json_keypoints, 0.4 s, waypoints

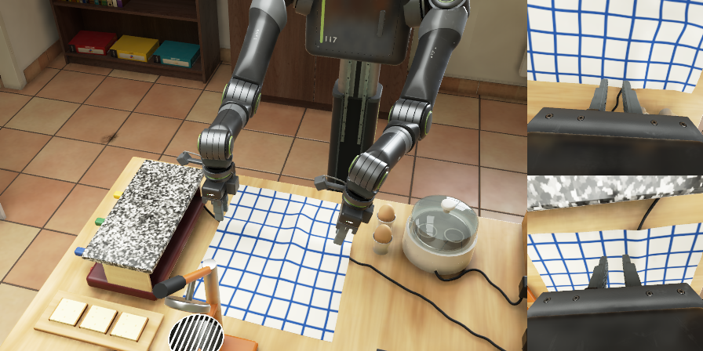R 678 -226 1014, 0 0 -100, -100 0 0, 22. L 683 68 1015, 0 -21 -98, -100 0 0, 22. Camera 1641 159 2025, -73 -21 -66, -27 96 -1
{"right": {"points": [678.1, -226.2, 1134.3, 699.2, -225.8, 1014.2, 656.8, -225.7, 1014.3]}, "left": {"points": [682.6, 93.4, 1132.6, 662.0, 67.6, 1015.3, 704.0, 67.8, 1015.4]}}

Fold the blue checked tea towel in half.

{"right": {"points": [678.4, -226.3, 1062.9, 699.4, -225.8, 942.9, 657.0, -225.7, 942.9]}, "left": {"points": [682.7, 93.5, 1061.7, 662.1, 67.7, 944.4, 704.1, 67.9, 944.5]}}
